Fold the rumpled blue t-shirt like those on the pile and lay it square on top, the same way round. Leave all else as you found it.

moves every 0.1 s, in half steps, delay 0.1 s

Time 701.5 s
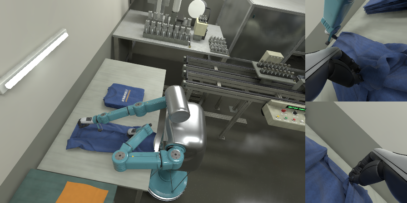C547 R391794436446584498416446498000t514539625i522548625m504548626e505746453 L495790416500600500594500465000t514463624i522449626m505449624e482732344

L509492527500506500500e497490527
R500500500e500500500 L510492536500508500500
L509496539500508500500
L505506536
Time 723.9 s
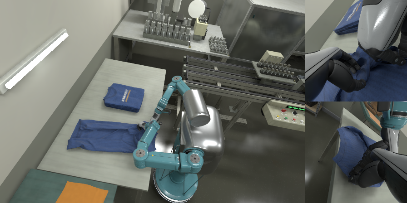C547 R537796451500600500438500421000t515538625i521551626m503547624e585738534 L515796438500600500576500435027t515474624i521433625m504432625e511737352

Lt500497500i500504500m500504500
Lt500497500i500504500m500504500
Lt500497500i500504500m500504500
Lt500496500i500504500m500504500
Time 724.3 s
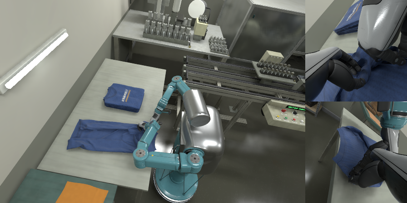C547 R537796451500600500438500421000t515538625i521551626m503547624e585738534 L515796438500600500576500435019t515471624i521437625m504437625e511737352

Li500504500m500504500
Lt500496500i500505500m500505500
Lt500496500i500505500m500505500
Li500505500m500505500
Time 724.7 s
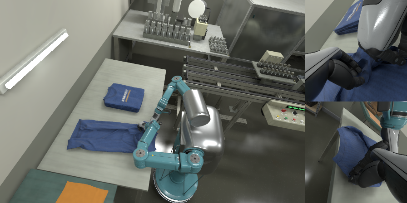C547 R537796451500600500438500421000t515538625i521551626m503547624e585738534 L515796438500600500576500435009t515467624i521442625m504443625e511737352

Lt500496500i500505500m500505500
Lt500496500i500506500m500505500
Lt500496500i500506499m500505500
Lt500496500i500507498m500505500
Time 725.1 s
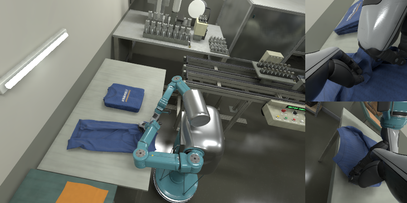C547 R537796451500600500438500421000t515538625i521551626m503547624e585738534 L515796438500600500576500435000t516462624i521447626m504449625e511737352

Lt500496500m500504500
Lt500495500
Lt500494500
Lt500493499
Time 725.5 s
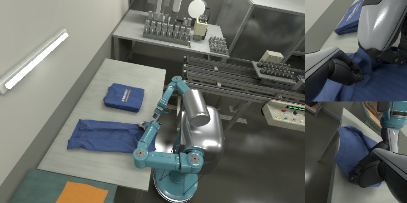C547 R537796451500600500438500421000t515538625i521551626m503547624e585738534 L515796438500600500576500435000t515460625i521450625m504453626e511737352

Lt500493499
Lt501487495i499507497m500504497
Lt502477490i498514494m501508496
Lt504470485i497520491m501510494
hold
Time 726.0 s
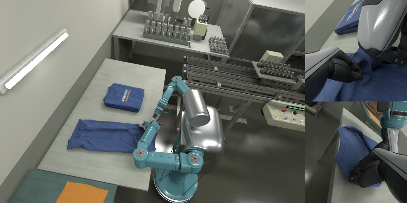C547 R537796451500600500438500421000t515538625i521551626m503547624e585738534 L515796438500600500576500435000t514456624i520449626m504454625e511737352

Li499521490
hold
hold
hold
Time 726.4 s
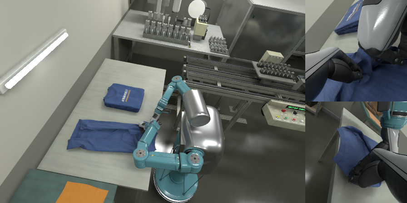C547 R537796451500600500438500421000t515538625i521551626m503547624e585738534 L515796438500600500576500435000t516456624i521449626m506455625e511737352

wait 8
L500488500
L499476498500498500500
L499466494e495474496
L497464490
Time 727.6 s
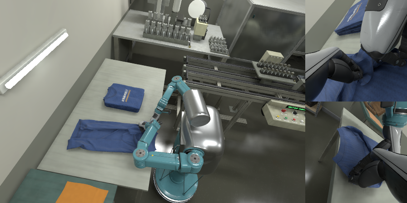C547 R537796451500600500438500421000t515538625i521551626m503547624e585738534 L515793438500600500576500435000t516456624i521449626m506455625e510734351

L496468489
L495476484
L494482478
L493486472t500497499i500503499m498496500
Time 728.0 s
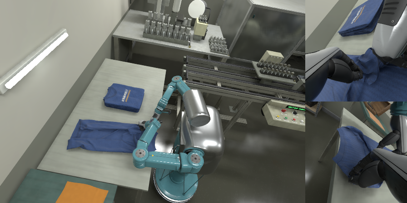C547 R537796451500600500438500421000t515538625i521551626m503547624e585738534 L514787435500600500576500435000t516456624i521449626m506455625e509731348

L491488468t500498499i500502499
L492492467t499498499m498496501
L494496474t500496498i500504498m499499500
L495498480t500499499i500503499m499499501
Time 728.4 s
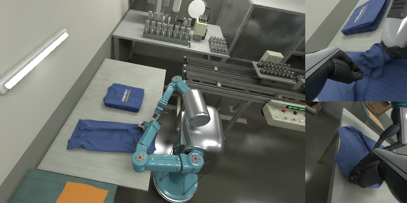C547 R537796451500600500438500421000t515538625i521551626m503547624e585738534 L513785428500600500576500435000t515457624i521448626m504451625e509730341

L497500488t500498499
Lt500498499m500499500
hold
Lt500498499
